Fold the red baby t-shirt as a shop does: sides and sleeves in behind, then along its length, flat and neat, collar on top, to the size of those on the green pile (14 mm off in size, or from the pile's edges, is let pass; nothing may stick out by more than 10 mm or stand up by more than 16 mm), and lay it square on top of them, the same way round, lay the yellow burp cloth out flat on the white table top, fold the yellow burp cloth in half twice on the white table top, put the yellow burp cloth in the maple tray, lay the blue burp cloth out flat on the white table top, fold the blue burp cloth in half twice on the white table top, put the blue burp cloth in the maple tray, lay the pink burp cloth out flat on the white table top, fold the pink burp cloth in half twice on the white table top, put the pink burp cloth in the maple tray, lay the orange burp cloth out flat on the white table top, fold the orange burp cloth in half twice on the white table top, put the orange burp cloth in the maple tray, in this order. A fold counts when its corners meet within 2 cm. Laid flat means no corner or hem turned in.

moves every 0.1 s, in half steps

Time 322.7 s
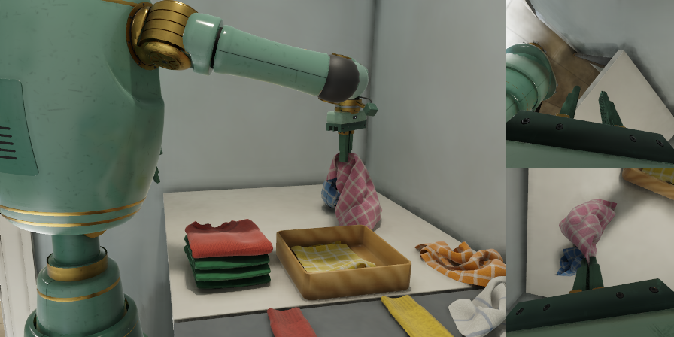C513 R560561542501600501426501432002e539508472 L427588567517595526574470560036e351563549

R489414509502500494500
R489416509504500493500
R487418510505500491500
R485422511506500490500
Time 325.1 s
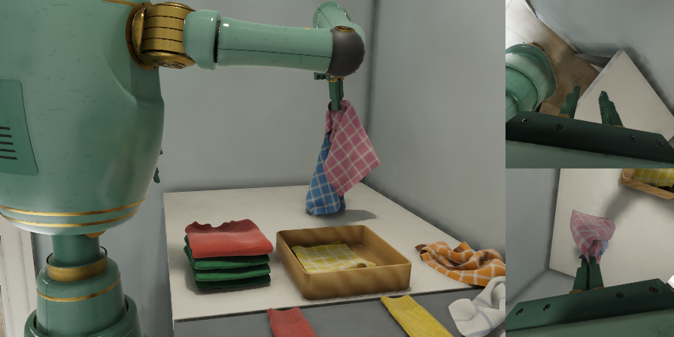C513 R555530546513599507427515433002e541495473 L427588567517595526574470560036e351563549

hold
hold
hold
hold
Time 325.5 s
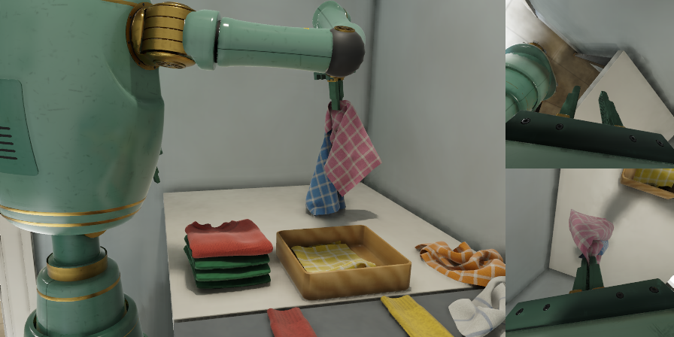C513 R555530546513599507427515433002e541495473 L427588567517595526574470560036e351563549

hold
hold
hold
hold
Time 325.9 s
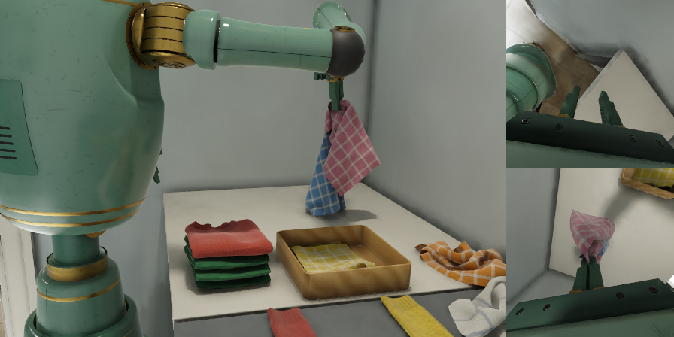C513 R555530546513599507427515433002e541495473 L427588567517595526574470560036e351563549

R484504510500496500500
R469510521500494500500
R458512528500492500500
R449510533499492502500
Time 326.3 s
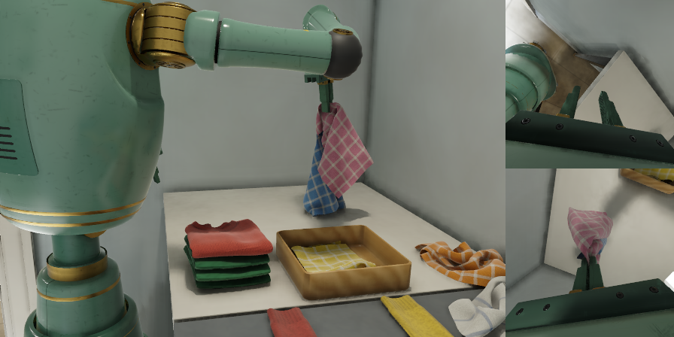C513 R549532550513599508430514430002e541496476 L427588567517595527574470560036e351563549

R442510532499490502500
R437510531499490502500
R432510531499488502500
R429508529499488502500
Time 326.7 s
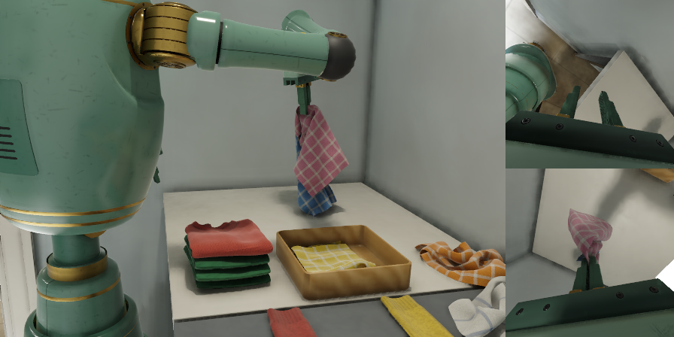C513 R534535558511599507436513424002e539497484 L427588567517595527574470560036e351563549

R424510528497488500500
R424508525497488500500
R425508520499488502500
R427508515497488503500
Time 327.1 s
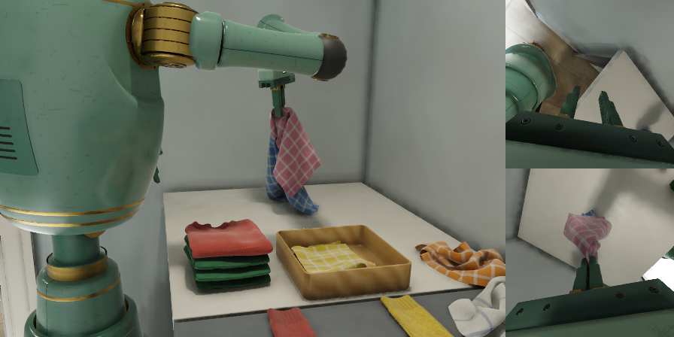C513 R519537563511599506442511419002e537498493 L427588567517595526574470560036e351563549

R432506513497488503500
R436504511499490502500
R445502509500492500500
R456502505500492500500
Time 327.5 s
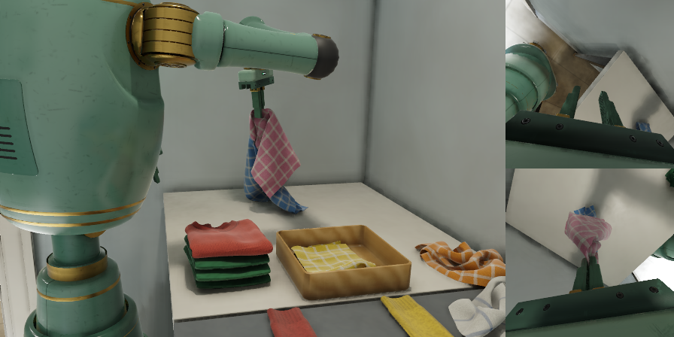C513 R505538566509599506448510415002e534497501 L427588567517595526574470560036e351563549

R475500502
R492498501499498502500
R500500500
hold
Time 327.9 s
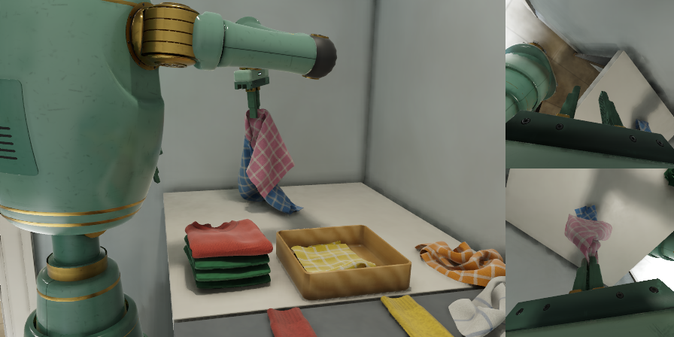C513 R502539566508600505450509414002e533497502 L427588567517595526574470560036e351563549

hold
hold
hold
B500500493
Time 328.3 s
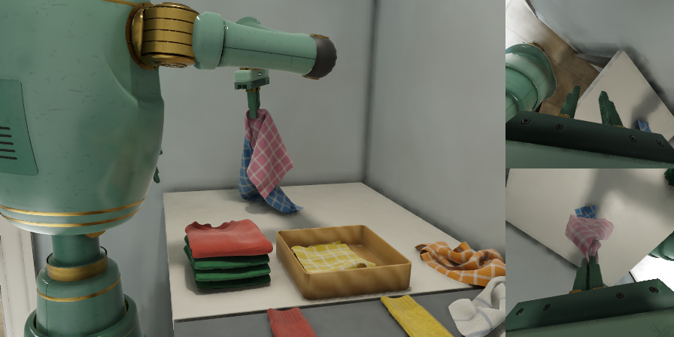C513 R502539566509599505450509414002e533497502 L427588567517595526574470560036e351563549

B499500480
B498499465
B497499452
B497499442
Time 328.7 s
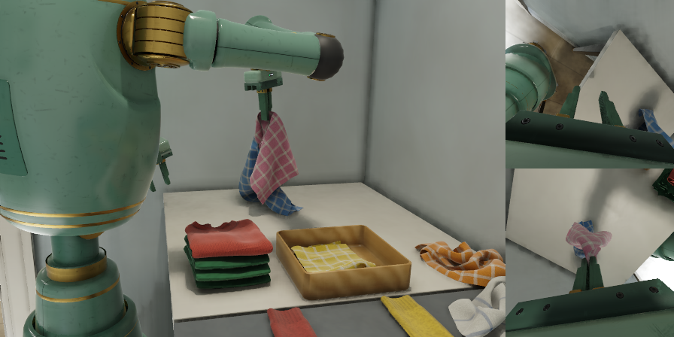C513 R511539553509599504440509420002e534497488 L437588562520595524581470550036e357563554

B496499435
B496499431
B496499431
B497499436
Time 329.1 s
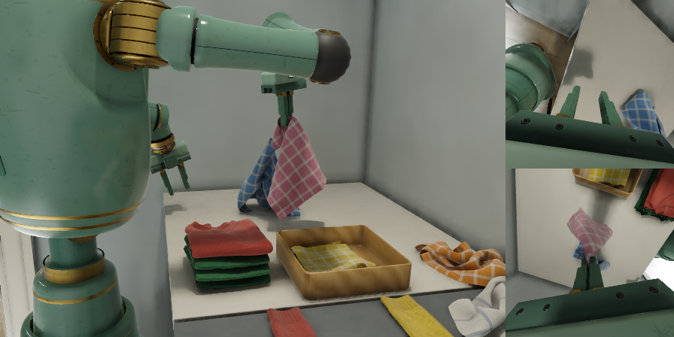C513 R522539527510600502425509434002e532498460 L452588552525595520590470533036e372563560

R498498499 B497499444
B497499454
B498499468
B499499483
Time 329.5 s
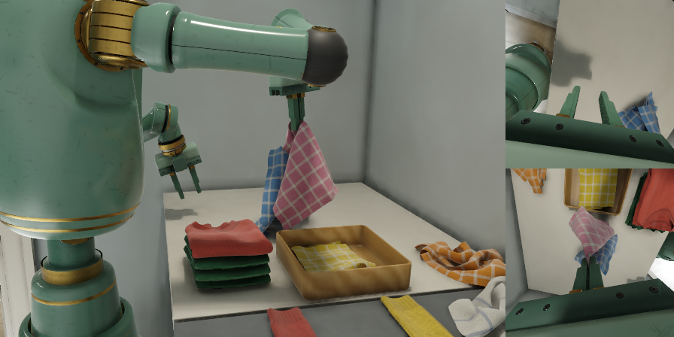C513 R526538511510599501418509444002e527497440 L459588544527595516593470521036e383563562

hold
hold
hold
hold
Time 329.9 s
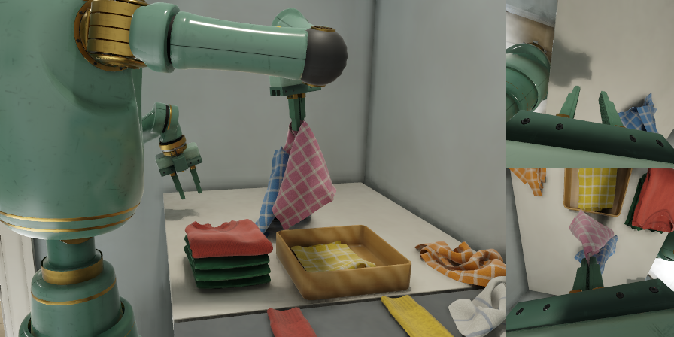C513 R527538510510599501417509444002e526497439 L459588544527595516593470521036e383563562

hold
hold
hold
hold
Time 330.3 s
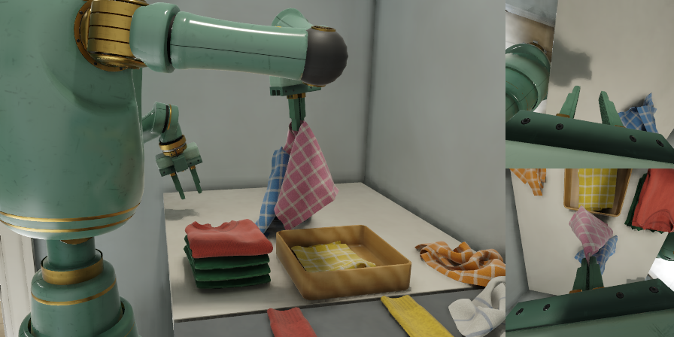C513 R527538510510599501417509444002e526497439 L459588544527595516593470521036e383563562

hold
hold
hold
hold
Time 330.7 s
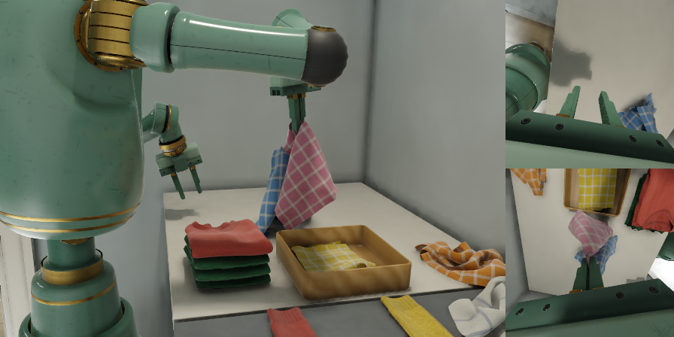C513 R527538510510599501417509444002e526497439 L459588544527595516593470521036e383563562

hold
hold
hold
hold
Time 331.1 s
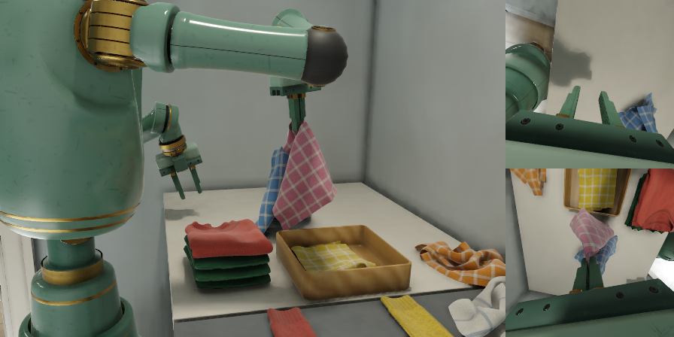C513 R527538510510599501417509444002e526497439 L459588544527595516593470521036e383563562

hold
hold
hold
hold
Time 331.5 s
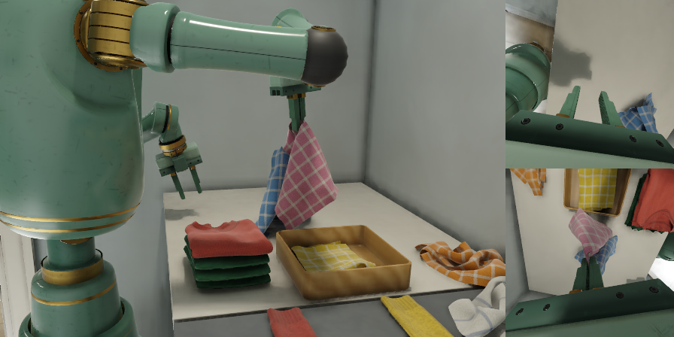C513 R527538510510599501417509444002e526497439 L459588544527595516593470521036e383563562

hold
hold
hold
hold
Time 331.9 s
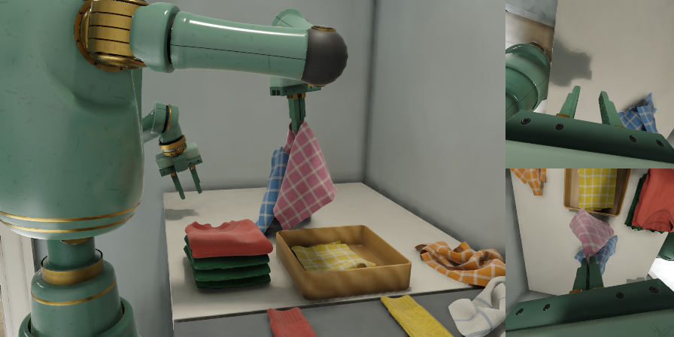C513 R527538510510599501417509444002e526497439 L459588544527595516593470521036e383563562

hold
hold
hold
hold
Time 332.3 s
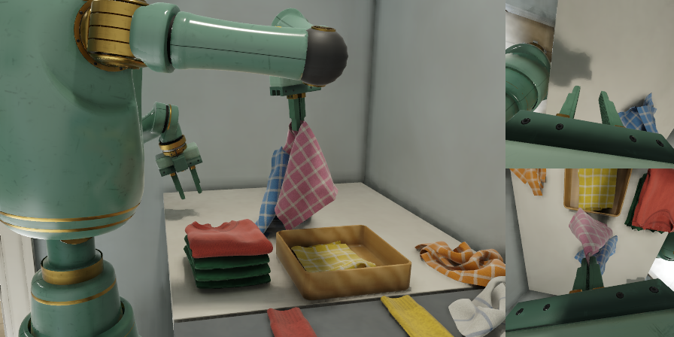C513 R527538510510599501417509444002e526497439 L459588544527595516593470521036e383563562

hold
hold
hold
hold
hold
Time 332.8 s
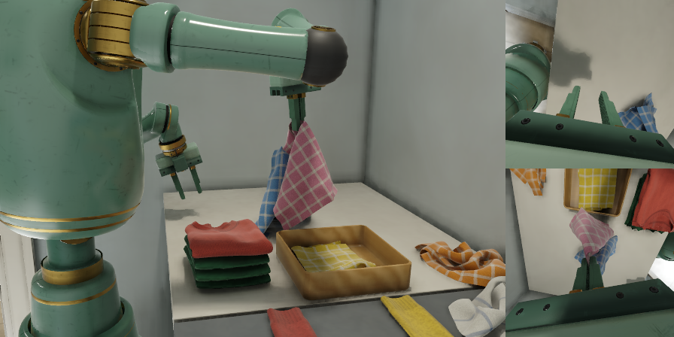C513 R527538510510599501417509444002e526497439 L459588544527595516593470521036e383563562

L516496503498500499500
L535492506498502496495
L545488506498502496500
L549486504497502495500
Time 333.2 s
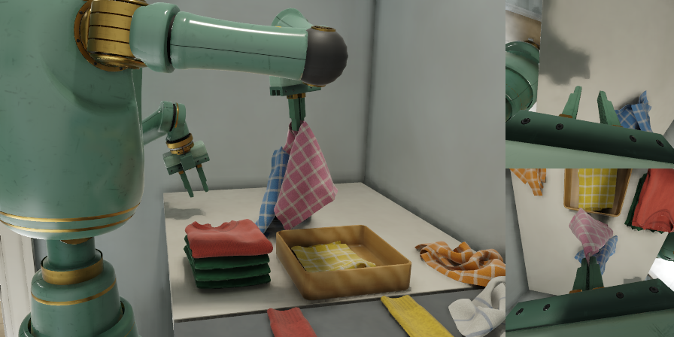C513 R527538511510599501417509444002e526497439 L466587545529595515593469521031e388562563

L554488501498502493500
L558488502498502493493
L564490502496502492500
L568492500496502492496
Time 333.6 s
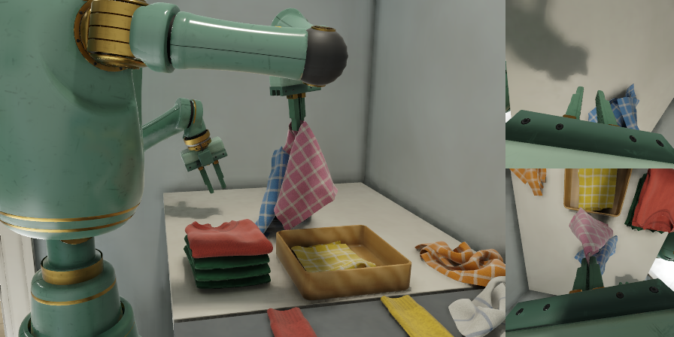C513 R527538510510599501417509444002e526497439 L479585546534593512591465520024e398559564

L571492497496504492500
L569494496495504490496
L570496494495506490500
L572500490495508490496
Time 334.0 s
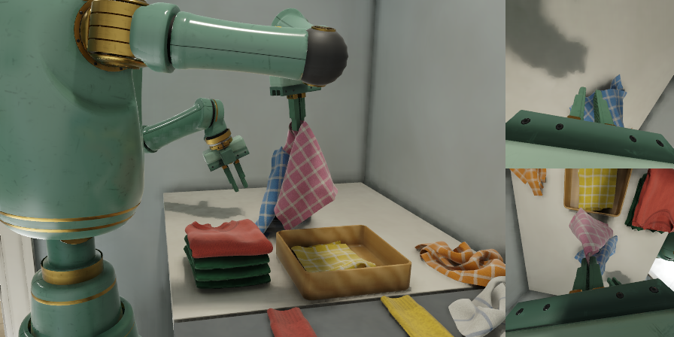C513 R527538510510599501417509444002e526497439 L493584545538592509590461519016e409555565

L576504481495510490500
L579508475495510490500
L573510473495510490500
L563510475496512492496
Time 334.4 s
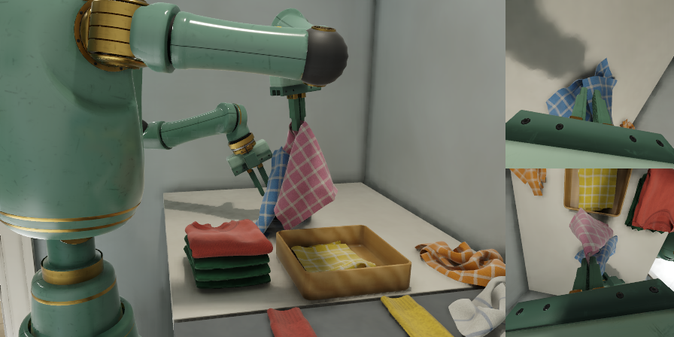C513 R527538510510599501417509444002e526497439 L512586540545589502589456514012e420550562

L547514482496510492500
L529520488498506493500
L518532494498504496500
L511544496
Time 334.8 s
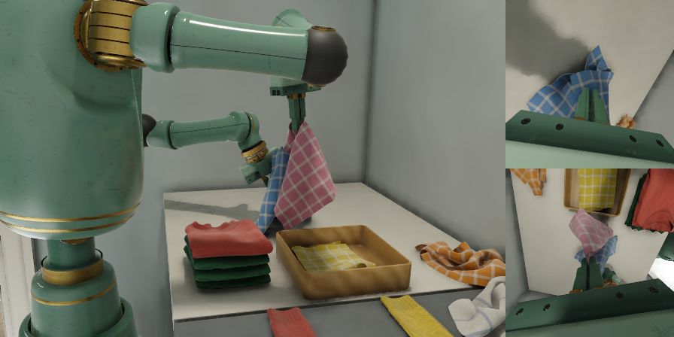C513 R527538510510599501417509444002e526497439 L520591537548588497587452510005e425547560

L507548498
L503544497
L498526499
L497508500
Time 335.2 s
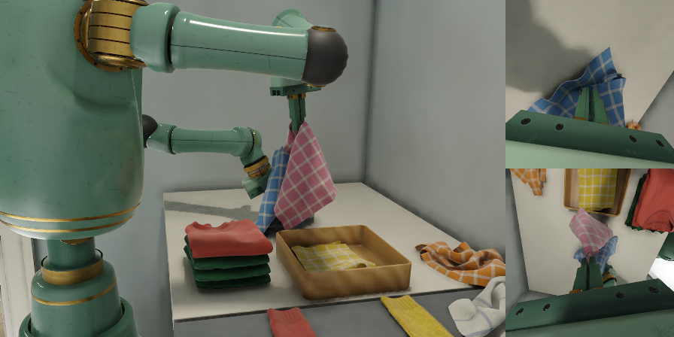C513 R527538510510599501417509444002e526497439 L521599537548588497587452510005e425547558

hold
hold
hold
hold
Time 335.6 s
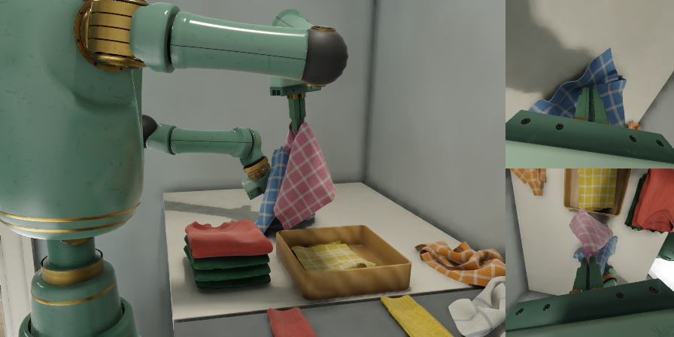C513 R527538510510599501417509444002e526497439 L521600537548588497587452510005e425547558

hold
hold
hold
hold
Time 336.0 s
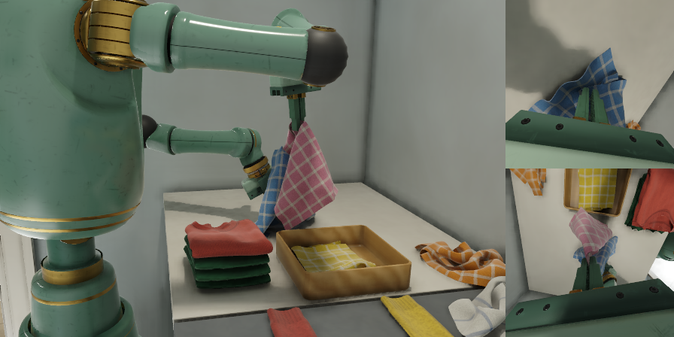C513 R527538510510599501417509444002e526497439 L521600537548588497587452510005e425547558

hold
L501500498
L504504495
L505510491
L508512488
